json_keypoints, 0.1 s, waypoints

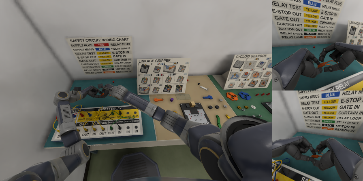R 568 138 131, 7 64 -77, 99 -12 0, 25, tips 15 28 124, 23 67 124, 6 68 125, -10 41 62, -21 39 56. L 574 160 119, -9 -70 -71, -99 13 0, 2, tips 16 -33 125, 16 -57 126, 7 -44 68, -10 -41 60, -22 -40 55. Base. Head -11 52. Camera 109 -13 707, 61 -12 -78, -19 -98 0
{"right": {"points": [559.1, 61.3, 222.6, 545.3, 140.5, 130.7, 590.3, 135.2, 130.6], "thumb": [14.9, 27.7, 124.3], "index": [23.4, 67.5, 123.8], "middle": [6.2, 68.5, 125.3], "ring": [-9.6, 40.6, 62.5], "little": [-21.0, 38.9, 56.4]}, "left": {"points": [584.3, 244.3, 204.4, 562.8, 161.8, 119.3, 584.9, 158.9, 119.3], "thumb": [15.5, -33.0, 124.7], "index": [15.9, -56.9, 125.8], "middle": [6.8, -43.8, 67.8], "ring": [-9.8, -40.9, 60.1], "little": [-21.6, -40.1, 54.6]}, "base": [0.0, 0.0, 0.000], "head": [-0.192, 0.899]}

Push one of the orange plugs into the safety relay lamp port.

{"right": {"points": [558.3, 61.6, 223.1, 545.7, 140.9, 131.3, 589.8, 135.4, 131.2], "thumb": [14.2, 27.8, 124.3], "index": [24.0, 67.2, 124.9], "middle": [6.2, 66.0, 125.4], "ring": [-9.6, 40.4, 65.0], "little": [-20.6, 38.8, 57.4]}, "left": {"points": [584.9, 244.3, 205.2, 564.0, 162.2, 119.7, 583.8, 159.5, 119.7], "thumb": [16.3, -38.8, 123.3], "index": [16.9, -50.9, 124.6], "middle": [6.8, -43.8, 67.0], "ring": [-9.9, -40.8, 60.1], "little": [-21.3, -40.1, 54.7]}, "base": [0.1, 0.7, 0.000], "head": [-0.190, 0.898]}
